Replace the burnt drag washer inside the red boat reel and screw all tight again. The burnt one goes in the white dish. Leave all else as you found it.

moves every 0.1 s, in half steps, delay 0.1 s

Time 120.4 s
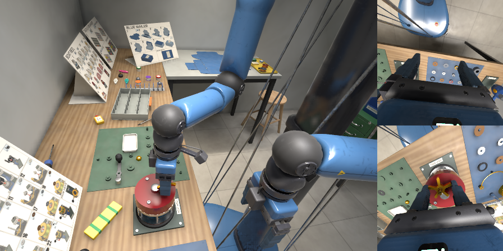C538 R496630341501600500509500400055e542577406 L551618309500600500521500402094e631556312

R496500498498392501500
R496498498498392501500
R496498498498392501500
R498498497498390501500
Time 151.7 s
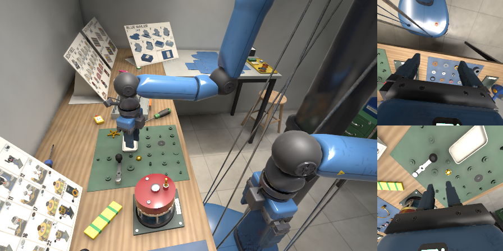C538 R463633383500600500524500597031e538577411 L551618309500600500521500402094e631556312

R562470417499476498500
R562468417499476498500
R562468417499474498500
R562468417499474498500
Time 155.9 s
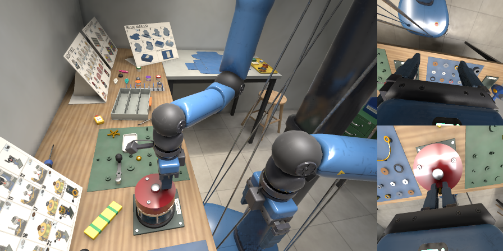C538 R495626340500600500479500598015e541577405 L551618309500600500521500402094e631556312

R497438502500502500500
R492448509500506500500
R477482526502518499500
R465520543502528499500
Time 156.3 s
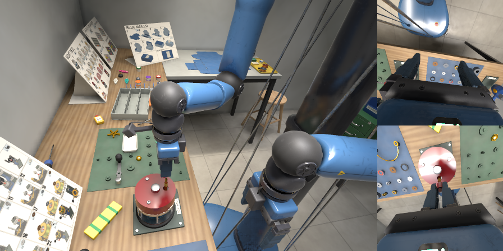C538 R493617343500600500485500599015e540577405 L551618309500600500521500402094e631556312

R457546555500534500500
R452558561500540500500
R449560564501542502500
R449558564501540502500
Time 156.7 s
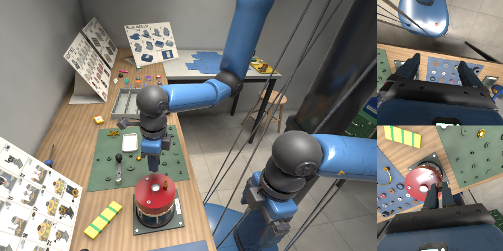C538 R482628356501600500514500599015e541577409 L551618309500600500521500402094e631556312

R450558563500540503500
R450560563500540503500
R452562561501540502500
R455564556501536502500
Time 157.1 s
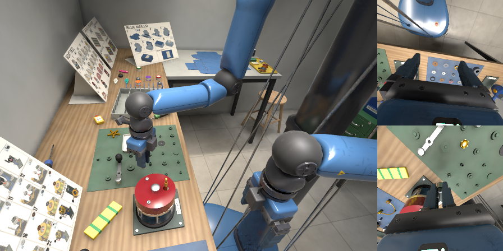C538 R472642370501600499544500590015e540577410 L551618309500600500521500402094e631556312

R470570539501524502500
R484568518501512502500
R494550505
R500532500
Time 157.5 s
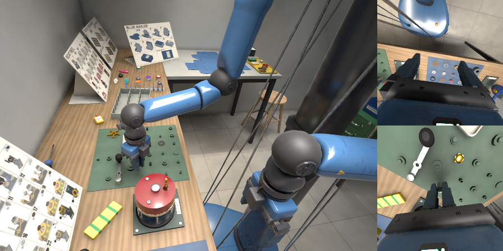C538 R467655375501600500554500584015e537577410 L551618309500600500521500402094e631556312

R502520499
R502514499
R500506500
hold
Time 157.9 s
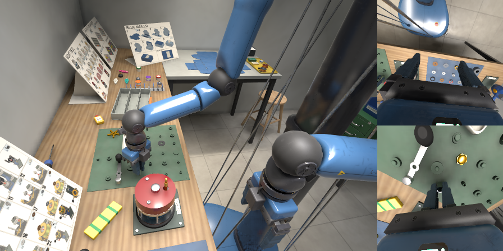C538 R467659375500600500554500584015e536577409 L551618309500600500521500402094e631556312

hold
hold
R500500500500500500515
hold
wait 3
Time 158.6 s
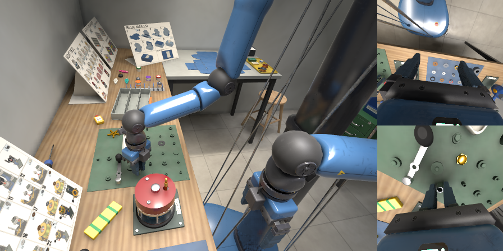C538 R467659375500600500554500584028e536577409 L551618309500600500521500402094e631556312

R500500500
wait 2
R500478500
R502456499500502500500
R502444496500504500500
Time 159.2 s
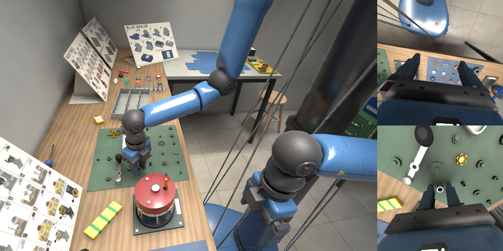C538 R467657375500600500554500584030e536577409 L551618309500600500521500402094e631556312

R503438490500508500500
R506438482500514500500
R510440474502522499500
R513446464500530497500
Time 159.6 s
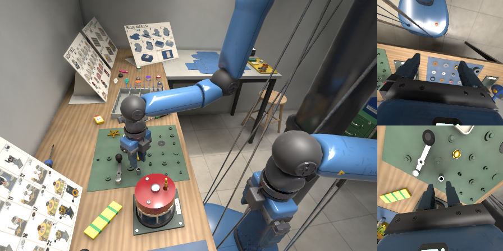C538 R468644373499600500559501580030e539577410 L551618309500600500521500402094e631556312

R515454458499536498500
R519464449500542500500
R521470443500548500487
R523476433500554500500
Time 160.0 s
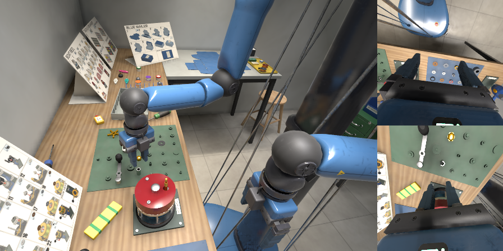C538 R471634364500600500579500562030e538577408 L551618309500600500521500402094e631556312

R527480425499562498500
R531480414499572498500
R534478404499580498500
R535482403500582500500
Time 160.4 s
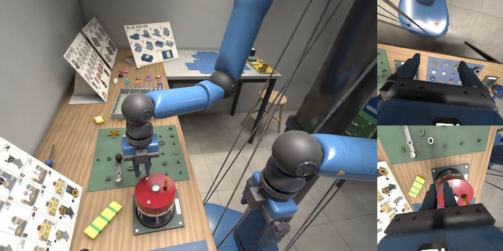C538 R478628344500600500599500511017e534575400 L551618309500600500521500402094e631556312

R533488410500576500500
R521506440499550498500
R510522474497524500500
R502520493
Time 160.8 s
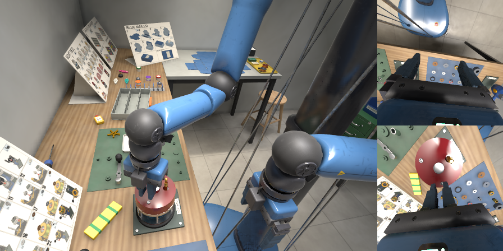C538 R484628328500600501594500466017e532573392 L551618309500600500521500402094e631556312

hold
hold
hold
R503510500
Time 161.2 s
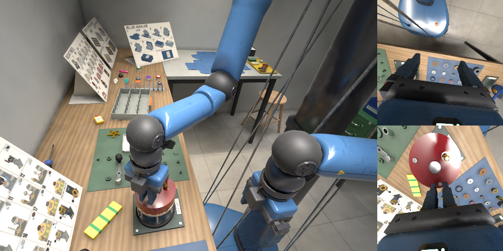C538 R484630328500600500593500464017e532573392 L551618309500600500521500402094e631556312

R503520500
R500522500500502500500
R500516500
R500510500500500500500
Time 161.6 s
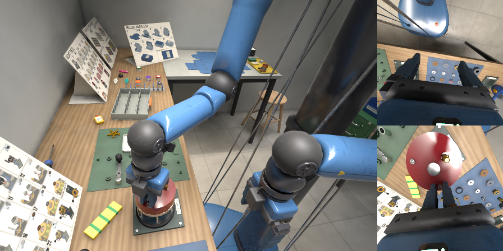C538 R485633328500600500593500463017e532573393 L551618309500600500521500402094e631556312

hold
hold
hold
R500498500500500500483
hold
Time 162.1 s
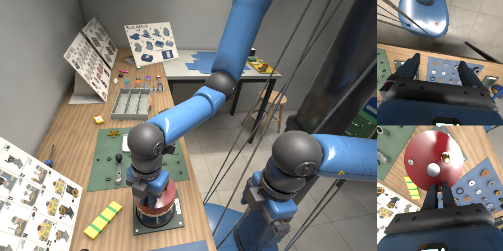C538 R485634328500600500593500464017e532573392 L551618309500600500521500402094e631556312

hold
hold
hold
hold
hold
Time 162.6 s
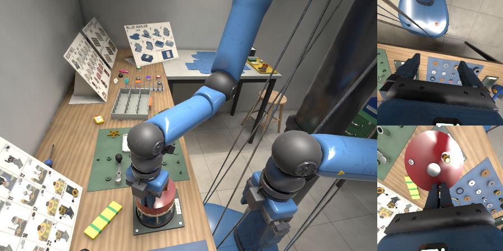C538 R485634328500600500593500464009e532573392 L551618309500600500521500402094e631556312

hold
R500500500500484500500
R500500500500464500500
R500500500500434500500
R500500500500408500500
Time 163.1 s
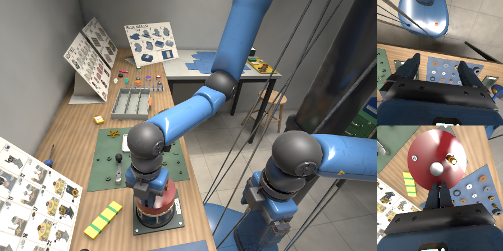C538 R485634328500600500600500491009e532573392 L551618309500600500521500402094e631556312

R500500500500398500500
R500500500500396500500
R498500501500394500500
R498500501500394500500
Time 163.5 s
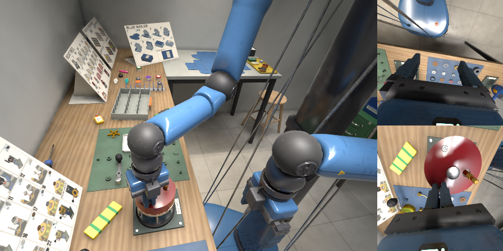C538 R485634328500600500582500557009e532573392 L551618309500600500521500402094e631556312

R498500501500394500500
R497500500500394500500
R497500500500394500500
R497500500500394500500
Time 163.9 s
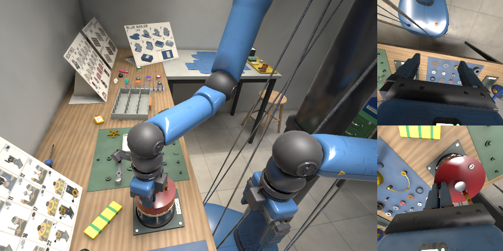C538 R485634328501600500516500599009e532573392 L551618309500600500521500402094e631556312

R499500498500394500500
R499500498498398501500
R498500497498422501500
R498500497500452500500
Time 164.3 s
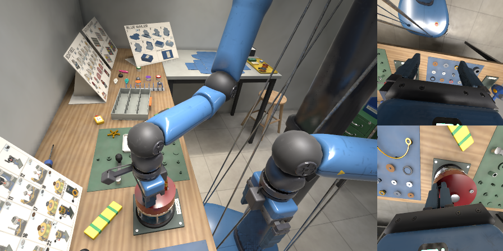C538 R485634328500600500443500582009e532573392 L551618309500600500521500402094e631556312

R498500497500478500500
R498500497498494501500
hold
hold
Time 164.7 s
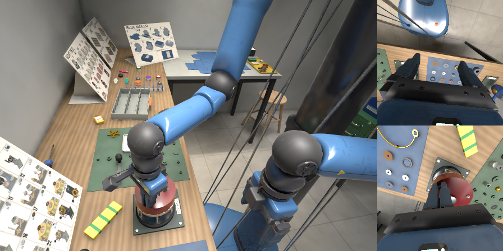C538 R485634328500600500431500572009e532573392 L551618309500600500521500402094e631556312

R498500497500502500514
R498500497500502500507
hold
R498500497498500501500
hold
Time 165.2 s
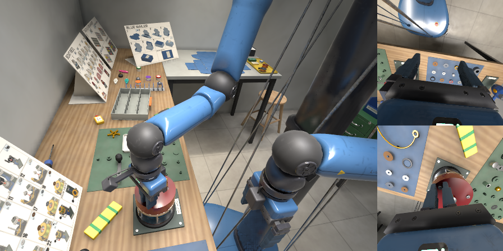C538 R485634328500600501431500572016e531573392 L551618309500600500521500402094e631556312

hold
R501500502500510500500
R501500502500524500500
R501500502500550500500
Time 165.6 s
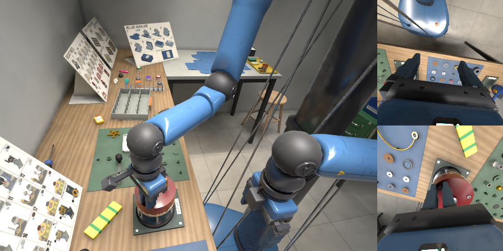C538 R484634328500600500435500576016e532573392 L551618309500600500521500402094e631556312

R500500500500580500500
R500500500500598500500
R500500500500604500500
R500498500500606500500
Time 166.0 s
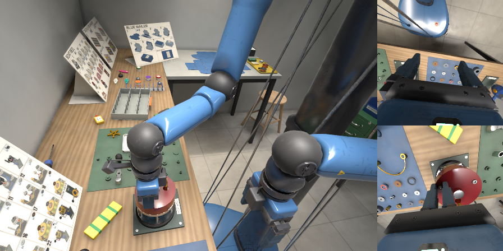C538 R485634328500600500501500600016e532573392 L551618309500600500521500402094e631556312

R500498500500606500500
R500500500500606500500
R500500500500606500500
R500500500500606500500
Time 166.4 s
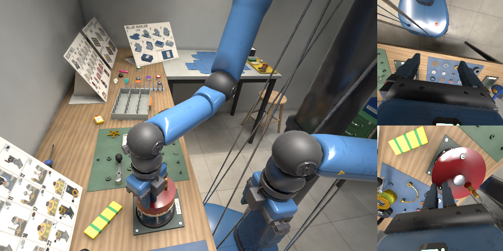C538 R485634328500600500566500575016e532573392 L551618309500600500521500402094e631556312

R500500500500606500500
R500500500500606500500
R500498500500606500500
R500498500500606500500
